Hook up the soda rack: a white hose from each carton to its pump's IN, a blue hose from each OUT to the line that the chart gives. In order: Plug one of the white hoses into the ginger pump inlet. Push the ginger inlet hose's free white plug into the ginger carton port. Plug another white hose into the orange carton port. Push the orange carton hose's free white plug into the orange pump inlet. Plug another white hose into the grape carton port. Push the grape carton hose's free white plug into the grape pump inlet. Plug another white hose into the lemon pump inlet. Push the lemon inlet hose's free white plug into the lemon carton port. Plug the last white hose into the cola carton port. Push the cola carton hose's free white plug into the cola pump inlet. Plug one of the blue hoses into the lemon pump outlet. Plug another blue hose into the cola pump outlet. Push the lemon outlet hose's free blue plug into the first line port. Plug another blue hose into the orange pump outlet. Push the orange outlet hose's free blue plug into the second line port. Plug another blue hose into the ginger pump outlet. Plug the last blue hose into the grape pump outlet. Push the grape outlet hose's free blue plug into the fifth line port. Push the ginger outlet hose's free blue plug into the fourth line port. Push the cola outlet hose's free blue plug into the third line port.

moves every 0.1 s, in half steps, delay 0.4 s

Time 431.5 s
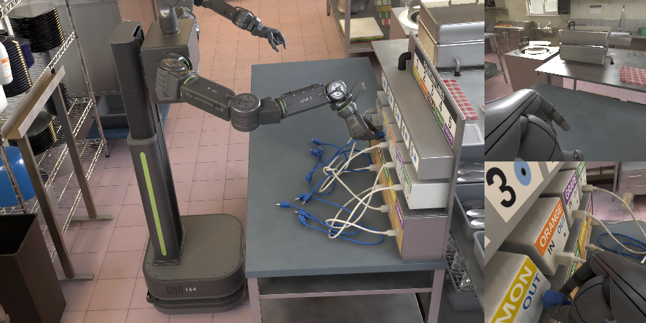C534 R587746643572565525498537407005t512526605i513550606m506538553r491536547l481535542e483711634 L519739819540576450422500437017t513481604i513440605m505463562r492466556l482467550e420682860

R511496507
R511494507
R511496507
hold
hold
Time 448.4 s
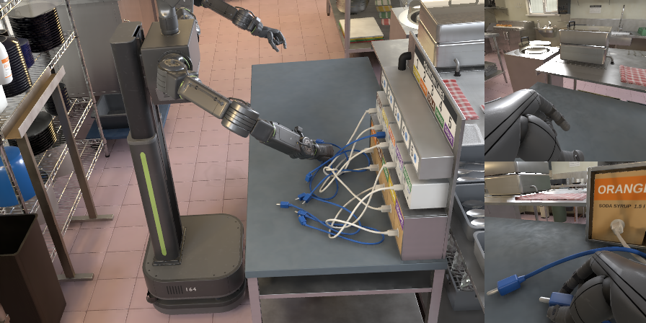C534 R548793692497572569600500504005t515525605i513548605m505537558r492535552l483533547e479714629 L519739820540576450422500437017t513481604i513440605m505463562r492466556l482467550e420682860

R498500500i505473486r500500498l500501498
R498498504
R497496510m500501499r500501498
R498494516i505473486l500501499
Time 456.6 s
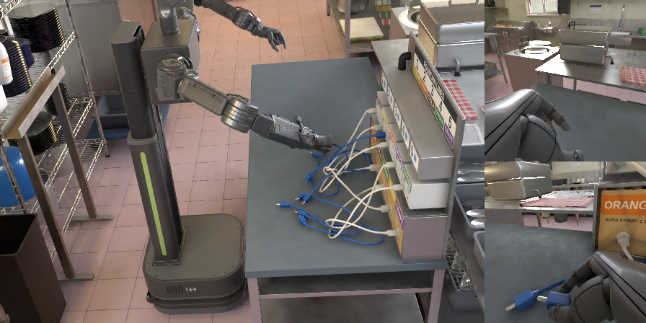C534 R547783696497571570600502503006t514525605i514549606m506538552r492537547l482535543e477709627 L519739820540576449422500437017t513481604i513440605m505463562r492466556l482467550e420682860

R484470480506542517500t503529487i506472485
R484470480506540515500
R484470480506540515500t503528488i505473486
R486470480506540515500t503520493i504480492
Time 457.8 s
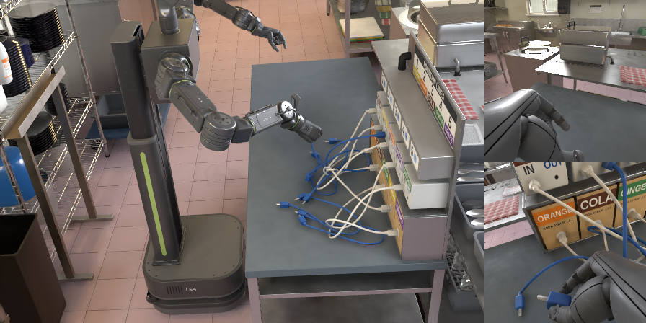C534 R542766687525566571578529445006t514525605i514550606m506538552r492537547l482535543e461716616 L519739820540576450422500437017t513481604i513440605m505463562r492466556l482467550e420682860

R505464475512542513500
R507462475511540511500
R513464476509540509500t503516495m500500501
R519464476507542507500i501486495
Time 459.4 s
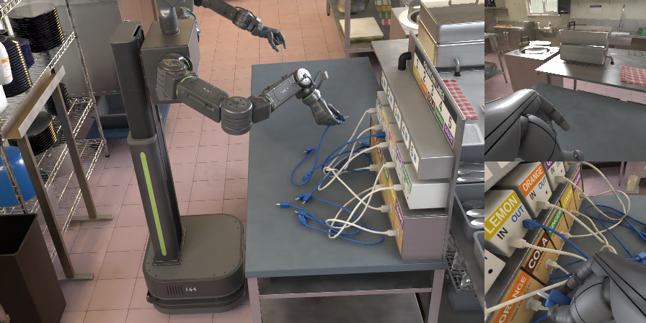C534 R565746672570563534503544410005t515526605i513550606m506538553r492537547l482535543e480708629 L519739820540576450422500437017t513481604i513440605m505463562r492466556l482467550e420682860

R540500497
hold
Rt502527488i505473486
Rt501519493i504480491m500500499
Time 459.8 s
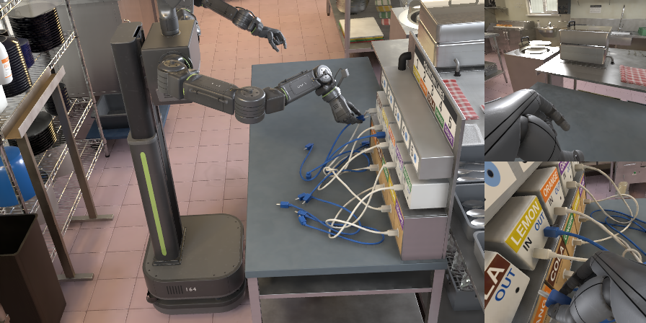C534 R579746672572564526497542409004t515526604i513550606m506538553r492537547l482535543e487707638 L519739820540576450422500437017t513481604i513440605m505463562r492466556l482467550e419682860

Rt500513496i502485495
hold
hold
Rt501514496i503485494
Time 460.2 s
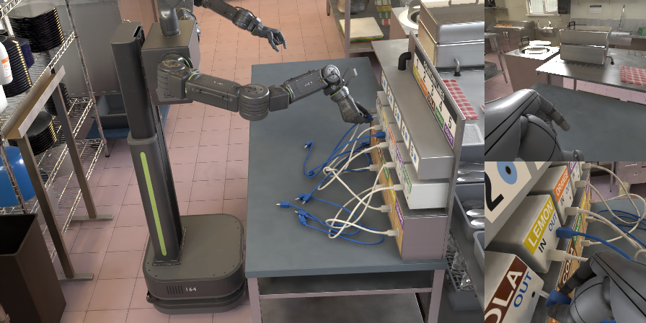C534 R585747671573564526496541409005t515526605i513549606m506538553r492537547l482535543e490707643 L519739820540576450422500437017t513481604i513440605m505463562r492466556l482467550e419682860

hold
hold
hold
hold
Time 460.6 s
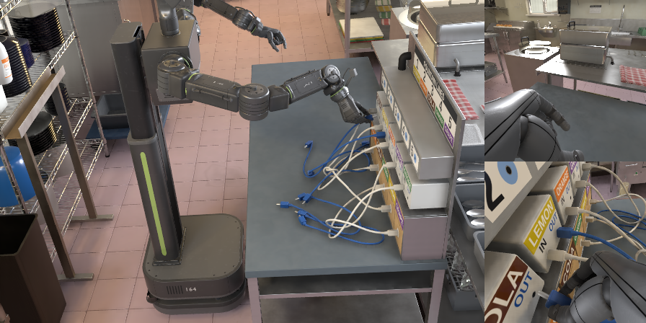C534 R585747672573563526497541409006t514525605i513550606m506538552r492537547l482535543e490708643 L519739820540576450422500437017t513481604i513440605m505463562r492466556l482467550e419682860

hold
hold
hold
hold
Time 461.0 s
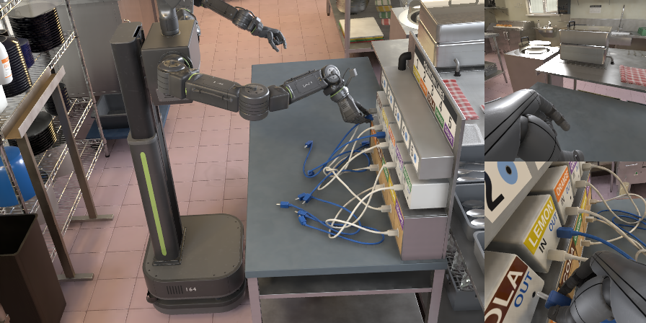C534 R585747671573563526497541409006t514525605i514549606m506538552r492537547l482535543e490708643 L519739820540576450422500437017t513481604i513440605m505463562r492466556l482467550e419682860

hold
hold
Rt502516496m500500501
hold
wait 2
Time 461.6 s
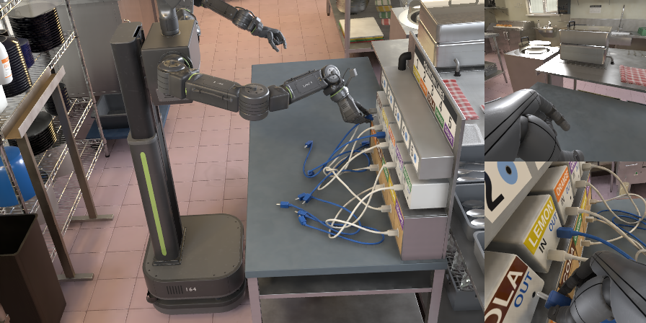C534 R585747671573563526497541409006t514525605i514549606m506538552r492537547l482535543e490708643 L519739820540576449422500437017t513481604i513440605m505463562r492466556l482467550e419682860

hold
hold
Rt503515495
hold
hold
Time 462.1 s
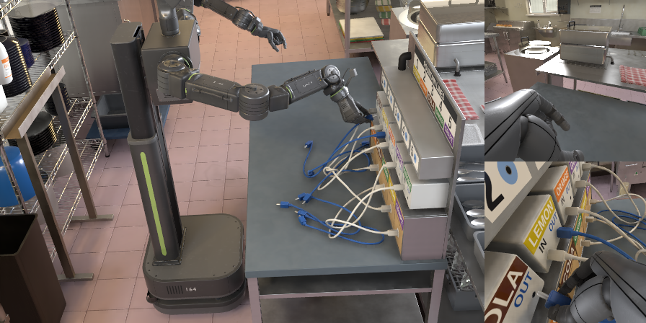C534 R585747671573563526497541409006t514525605i514549606m506538553r492537547l482535543e490708643 L519739820540576449422500437017t513481604i513440605m505463562r492466556l482467550e419682860

hold
hold
hold
hold
hold
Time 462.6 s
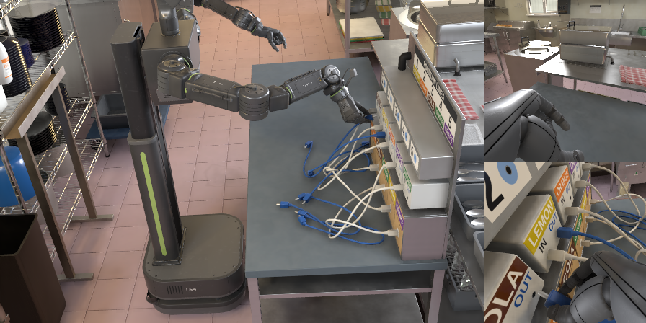C534 R585747671573563526497541409006t515525605i514549606m506538553r492537547l482535543e490708643 L519739820540576450422500437017t513481604i513440605m505463562r492466556l482467550e419682860

hold
hold
hold
hold
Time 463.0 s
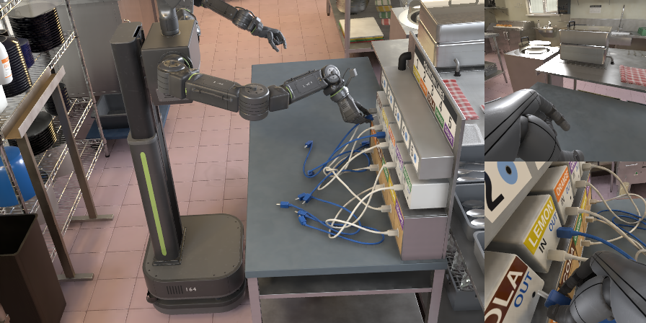C534 R585747671573563526497541409006t515525605i514549606m506538553r492537547l482535543e490708643 L519739820540576450422500437017t513481604i513440605m505463562r492466556l482467550e419682860

hold
hold
hold
hold
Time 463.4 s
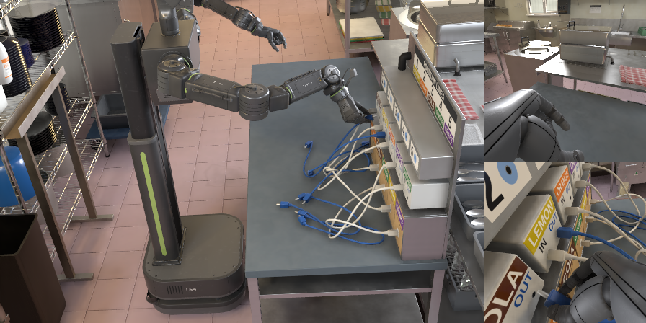C534 R585747671573563526497541409006t515525605i514549606m506538553r492537547l482535543e490708643 L519739820540576449422500437017t513481604i513440605m505463562r492466556l482467550e419682860

hold
hold
hold
hold
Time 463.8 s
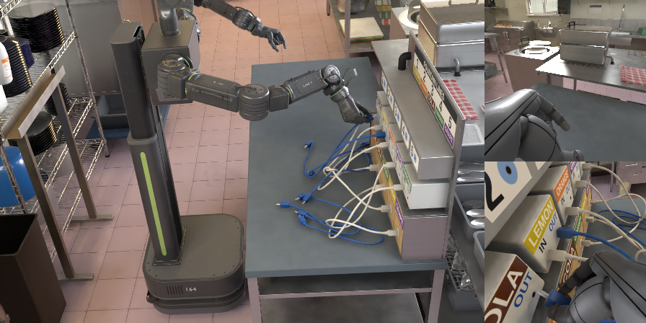C534 R585747671573563526497541409006t516525605i514549606m506538553r492537547l482535543e490708643 L519739820540576450422500437017t513481604i513440605m505463562r492466556l482467550e419682860

hold
hold
hold
hold
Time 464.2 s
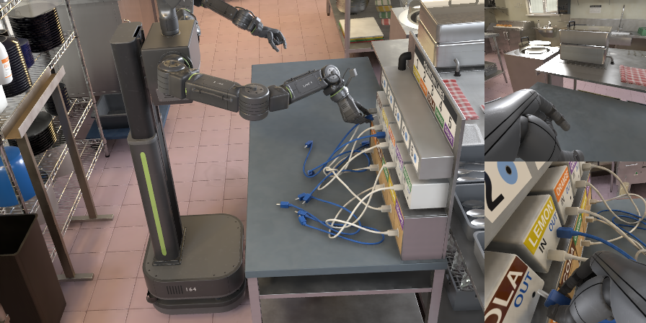C534 R585747671573563526497541409006t516525605i514549606m506538553r492537547l482535543e490708643 L519739820540576450422500437017t513481604i513440605m505463562r492466556l482467550e419682860

hold
hold
hold
hold
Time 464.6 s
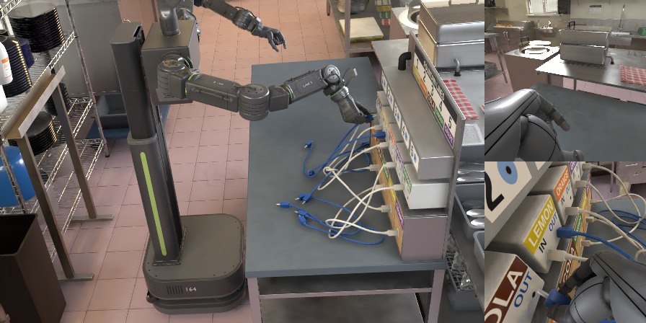C534 R585747671573563526497541409006t516525605i514549606m506538553r492537547l482535543e490708643 L519739820540576450422500437017t513481604i513440605m505463562r492466556l482467550e419682860

hold
hold
hold
hold
hold
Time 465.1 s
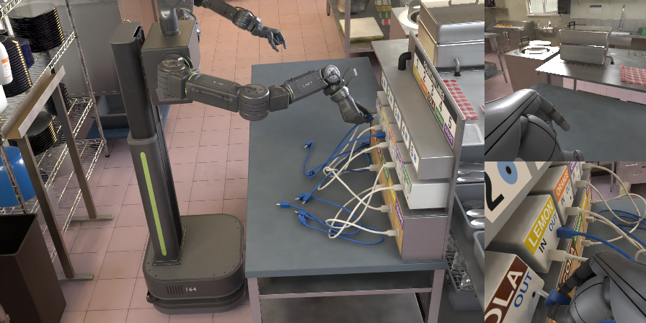C534 R585747671573563526497541409006t516525605i514549606m506538553r492537547l482535543e490708643 L519739820540576450422500437017t513481604i513440605m505463562r492466556l482467550e419682860

hold
hold
hold
hold
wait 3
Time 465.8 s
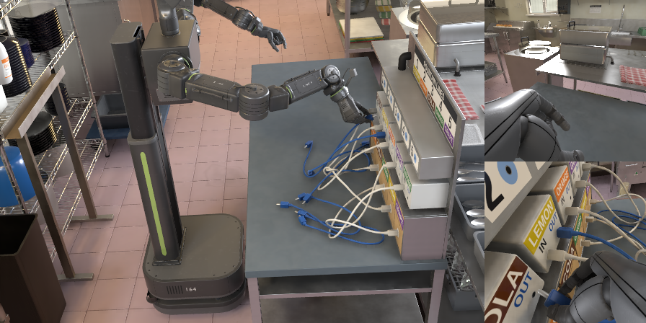C534 R585747671573563526497541409006t516525605i514549606m506538553r492537547l482535543e490708643 L519739820540576450422500437017t513481604i513440605m505463562r492466556l482467550e419682860

hold
Rt500515495
hold
hold
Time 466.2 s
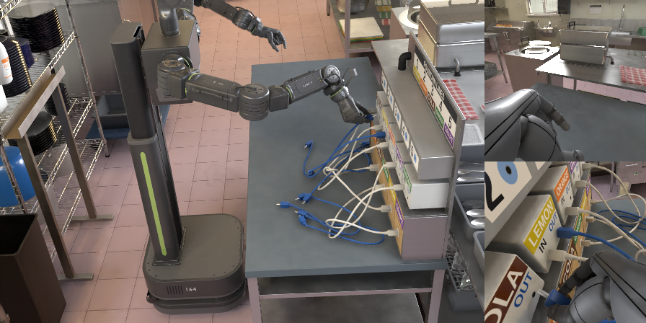C534 R585747671573563526497541409006t516525605i514549606m506538553r492537547l482535543e490708643 L519739820540576450422500437017t513481604i513440605m505463562r492466556l482467550e419682860

hold
hold
hold
hold
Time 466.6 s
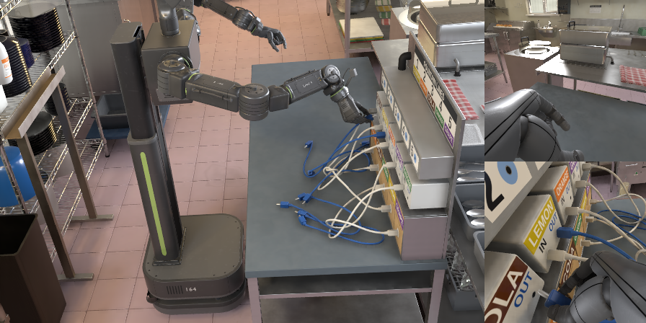C534 R585747671573563526497541409006t515525605i514549606m506538553r492537547l482535543e490708643 L519739820540576450422500437017t513481604i513440605m505463562r492466556l482467550e419682860

hold
hold
hold
hold
hold
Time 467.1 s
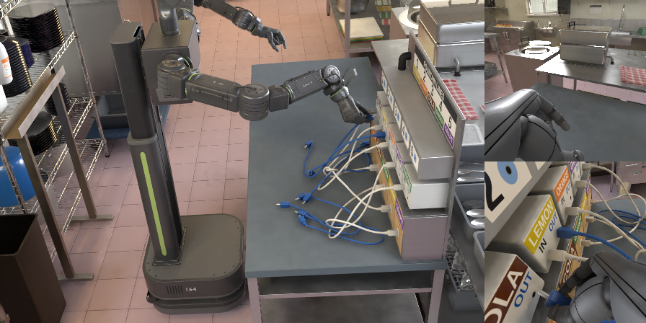C534 R585747671573563526497541409006t515525605i514549606m506538553r492537547l482535543e490708643 L519739820540576449422500437017t513481604i513440605m505463562r492466556l482467550e419682860

hold
hold
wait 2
Rt503515495
hold
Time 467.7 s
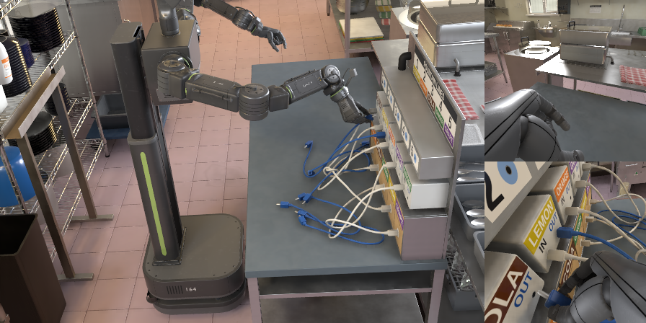C534 R585747671573563526497541409006t514525605i514549606m506538553r492537547l482535543e490708643 L519739820540576449422500437017t513481604i513440605m505463562r492466556l482467550e419682860

hold
hold
hold
hold
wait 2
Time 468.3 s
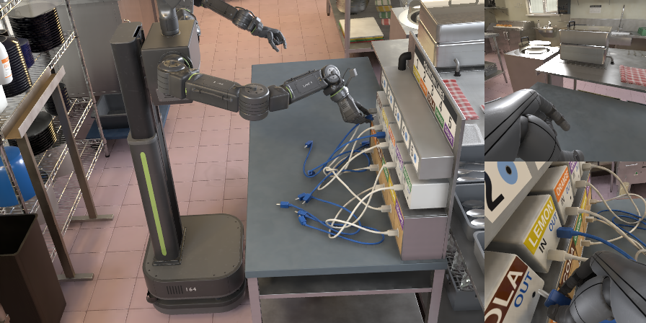C534 R585747671573563526497541409006t516525605i514549606m506538553r492537547l482535543e490708643 L519739820540576450422500437017t513481604i513440605m505463562r492466556l482467550e419682860

hold
hold
hold
Rt500515495
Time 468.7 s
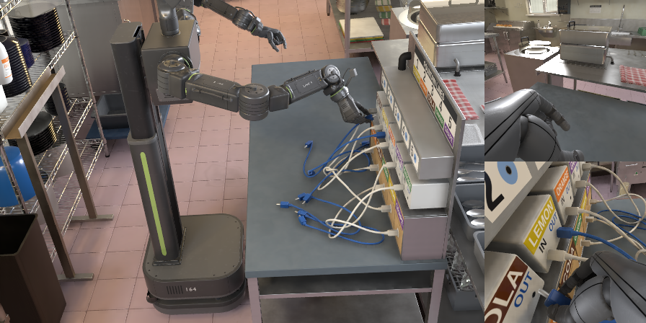C534 R585747671573563526497541409006t516525605i514549606m506538553r492537547l482535543e490708643 L519739820540576450422500437017t513481604i513440605m505463562r492466556l482467550e419682860

hold
hold
hold
hold
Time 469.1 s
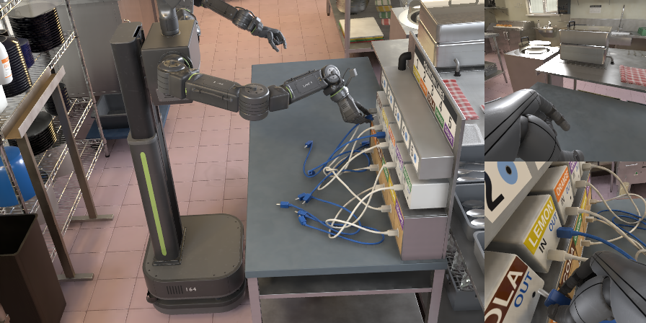C534 R585747671573563526497541409006t516525605i514550606m506538553r492537547l482535543e490708643 L519739820540576450422500437017t513481604i513440605m505463562r492466556l482467550e419682860

hold
hold
hold
hold
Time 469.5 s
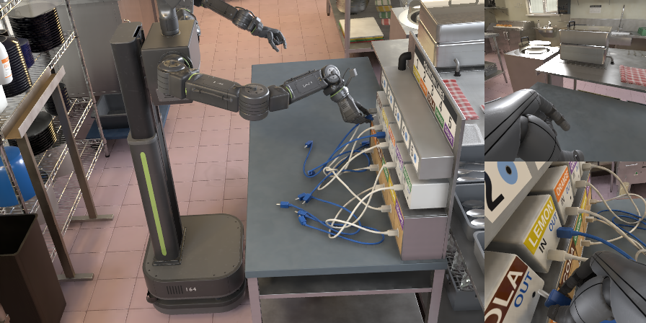C534 R585747671573563526497541409006t515525605i514550606m506538553r492537547l482535543e490708643 L519739820540576450422500437017t513481604i513440605m505463562r492466556l482467550e419682860

hold
hold
hold
hold
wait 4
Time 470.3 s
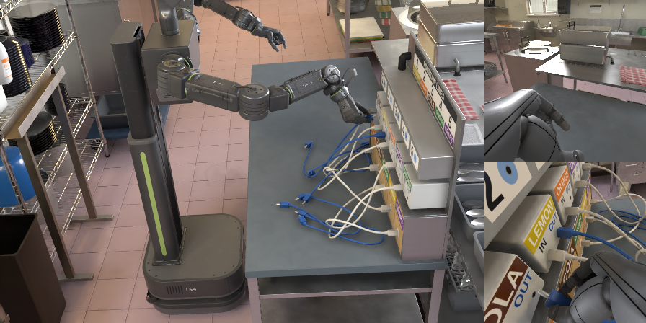C534 R585747671573563526497541409006t515525605i514550606m506538553r492537547l482535543e490708643 L519739820540576450422500437017t513481604i513440605m505463562r492466556l482467550e419682860

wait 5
Rt503515496i502484494
hold
hold
hold
hold
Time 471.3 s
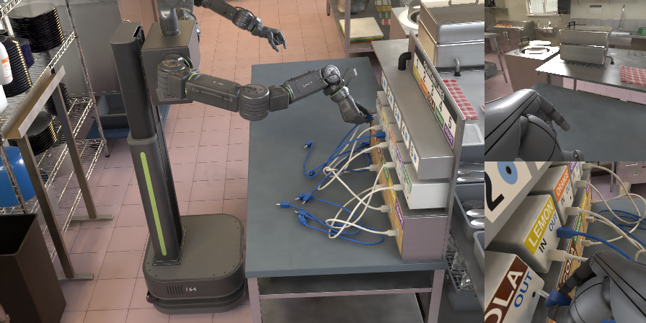C534 R585747671573563526497541409006t515525605i514550606m506538553r492537547l482535543e490708643 L519739820540576449422500437017t513481604i513440605m505463562r492466556l482467550e419682860

hold
hold
hold
hold
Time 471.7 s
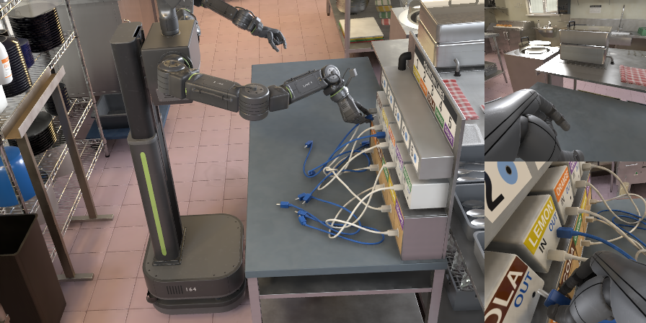C534 R585747671573563526497541409006t516525605i514549606m506538553r492537547l482535543e490708643 L519739820540576450422500437017t513481604i513440605m505463562r492466556l482467550e419682860

hold
hold
hold
Rt500515495i501485494
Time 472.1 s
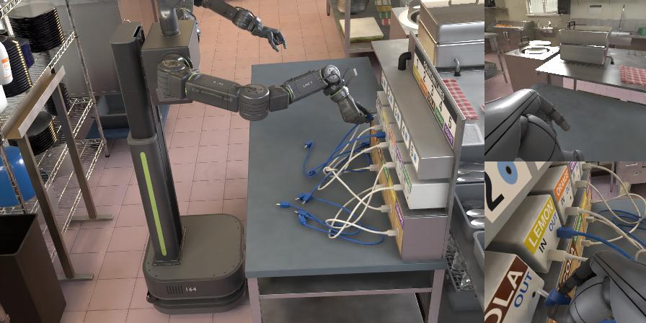C534 R585747671573563526497541409006t516525605i514549606m506538553r492537547l482535543e490708643 L519739820540576450422500437017t513481604i513440605m505463562r492466556l482467550e419682860

hold
hold
hold
hold
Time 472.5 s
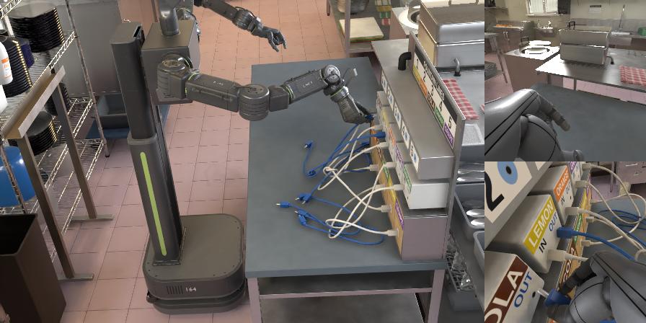C534 R585747671573563526497541409006t516525605i514549606m506538553r492537547l482535543e490708643 L519739820540576450422500437017t513481604i513440605m505463562r492466556l482467550e419682860

hold
hold
hold
hold
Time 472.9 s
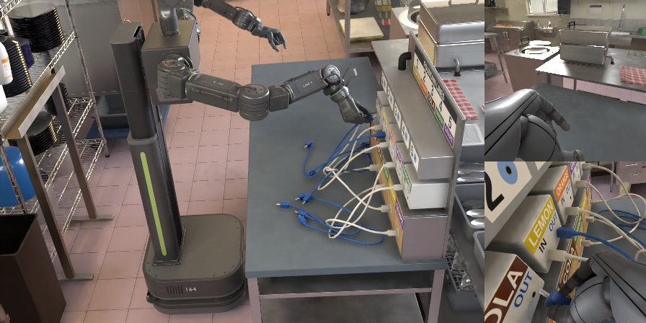C534 R585747671573563526497541409006t515525605i513549606m506538553r492537547l482535543e490708643 L519739820540576450422500437017t513481604i513440605m505463562r492466556l482467550e419682860

hold
hold
hold
hold
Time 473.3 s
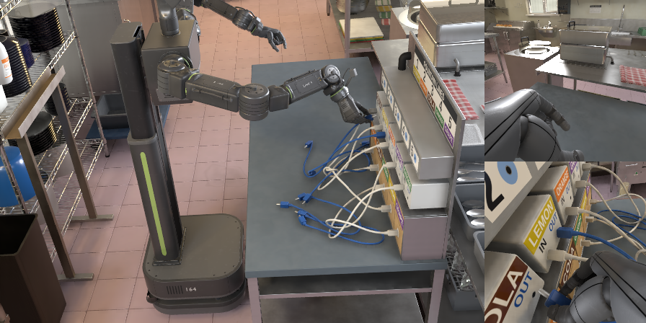C534 R585747671573563526497541409006t515525605i513549606m506538553r492537547l482535543e490708643 L519739820540576450422500437017t513481604i513440605m505463562r492466556l482467550e419682860

hold
hold
hold
hold
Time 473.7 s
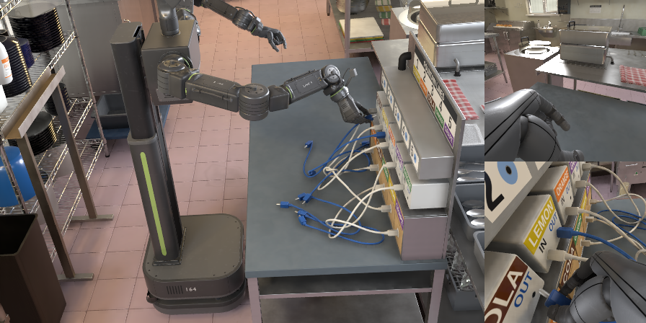C534 R585747671573563526497541409006t515525605i513549606m506538553r492537547l482535543e490708643 L519739820540576450422500437017t513481604i513440605m505463562r492466556l482467550e419682860

hold
hold
hold
hold
Rt500515496i503484494
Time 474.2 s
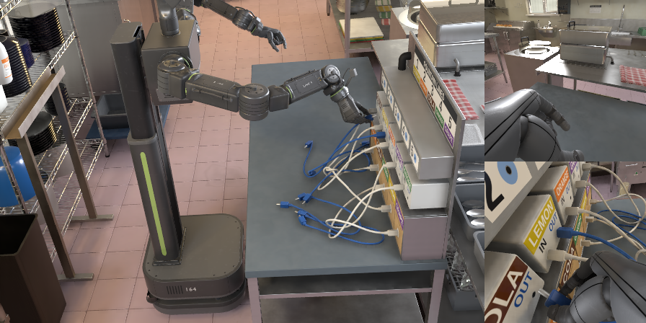C534 R585747671573563526497541409006t515525605i513549606m506538553r492537547l482535543e490708643 L519739820540576449422500437017t513481604i513440605m505463562r492466556l482467550e419682860

hold
hold
hold
hold
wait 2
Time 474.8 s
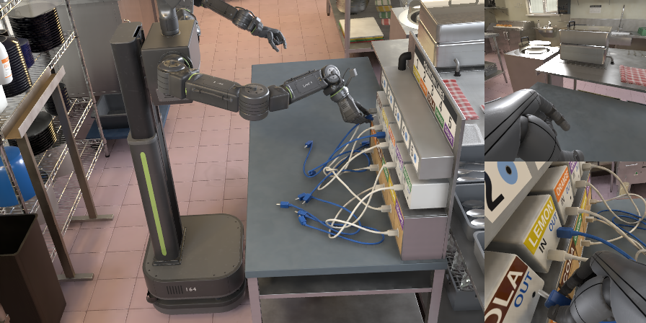C534 R585747671573563526497541409006t514525605i514549606m506538553r492537547l482535543e490708643 L519739820540576450422500437017t513481604i513440605m505463562r492466556l482467550e419682860

hold
hold
hold
hold
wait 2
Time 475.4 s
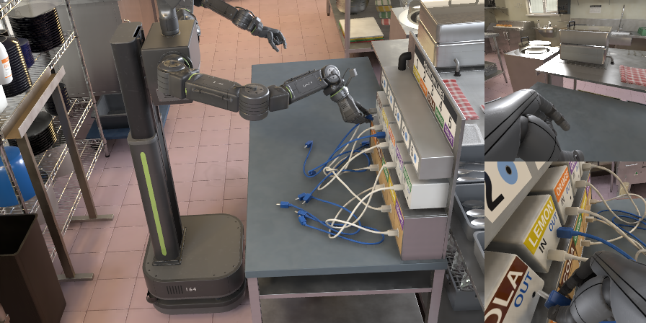C534 R585747671573563526497541409006t514525605i514549606m506538553r492537547l482535543e490708643 L519739820540576449422500437017t513481604i513440605m505463562r492466556l482467550e419682860

hold
hold
hold
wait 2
Rt502516495i502485494
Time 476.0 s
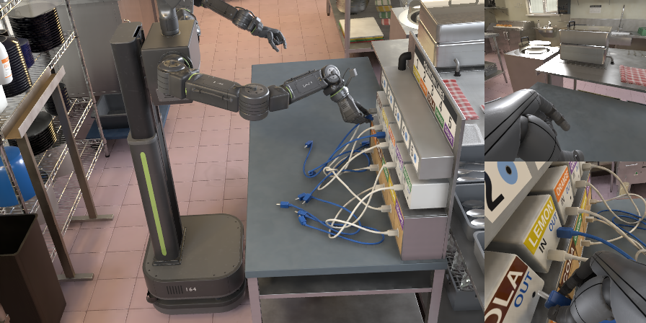C534 R585747671573563526497541409006t514525605i514549606m506538553r492537547l482535543e490708643 L519739820540576449422500437017t513481604i513440605m505463562r492466556l482467550e419682860

hold
hold
hold
hold
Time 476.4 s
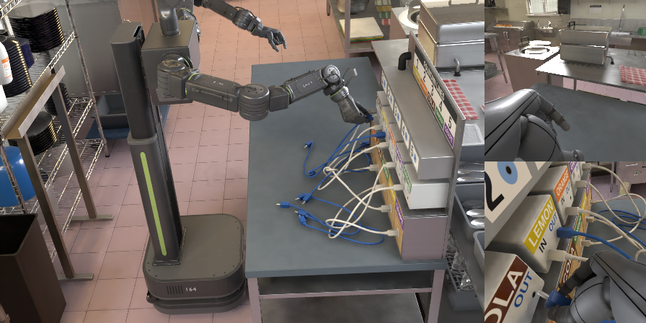C534 R585747671573563526497541409006t514525605i514549606m506538553r492537547l482535543e490708643 L519739820540576449422500437017t513481604i513440605m505463562r492466556l482467550e419682860

hold
hold
hold
hold
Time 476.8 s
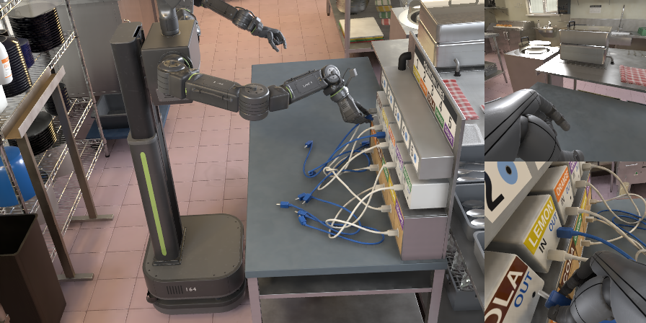C534 R585747671573563526497541409006t514525605i513549606m506538553r492537547l482535543e490708643 L519739820540576450422500437017t513481604i513440605m505463562r492466556l482467550e419682860

hold
hold
hold
hold
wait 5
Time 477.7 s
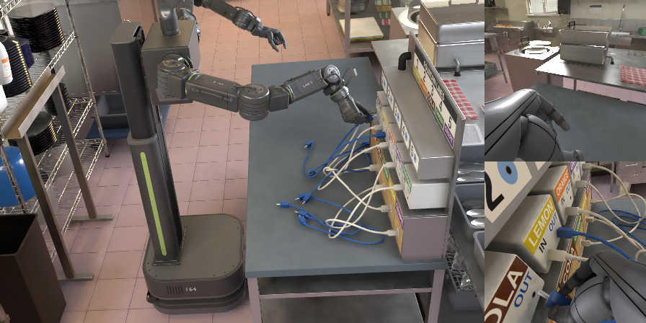C534 R585747671573563526497541409006t514525605i513549606m506538553r492537547l482535543e490708643 L519739820540576450422500437017t513481604i513440605m505463562r492466556l482467550e419682860

hold
hold
hold
hold
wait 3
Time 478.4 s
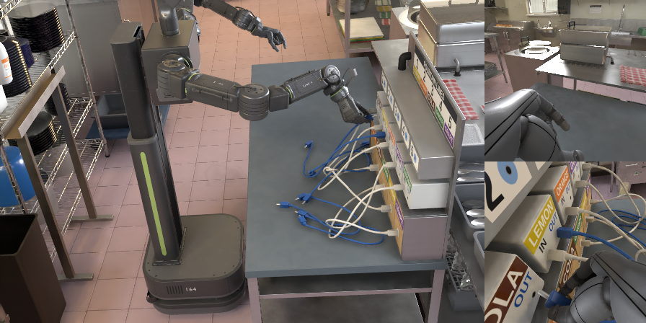C534 R585747671573563526497541409006t514525605i513549606m506538553r492537547l482535543e490708643 L519739820540576450422500437017t513481604i513440605m505463562r492466556l482467550e419682860

hold
hold
hold
hold
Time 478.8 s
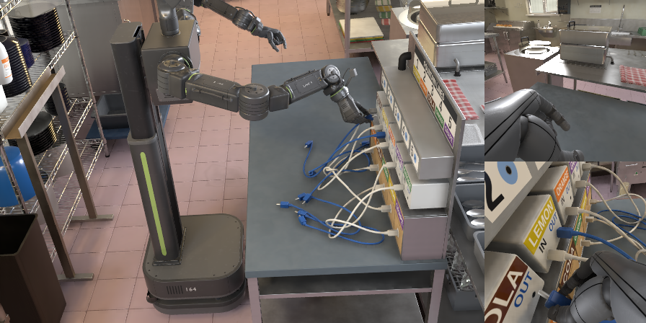C534 R585747671573563526497541409006t514525605i513549606m506538553r492537547l482535543e490708643 L519739820540576450422500437017t513481604i513440605m505463562r492466556l482467550e419682860

hold
Rt503516495
hold
hold
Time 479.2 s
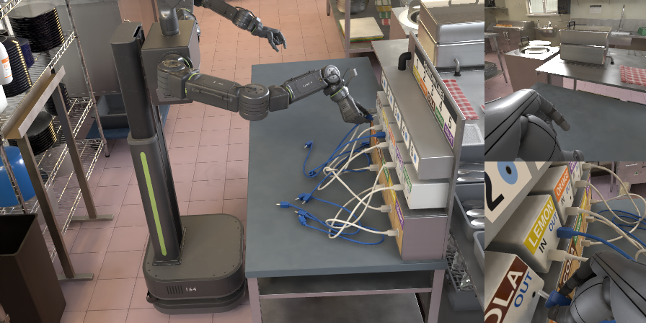C534 R585747671573563526497541409006t514525605i513549606m506538553r492537547l482535543e490708643 L519739820540576450422500437017t513481604i513440605m505463562r492466556l482467550e419682860

hold
hold
hold
hold
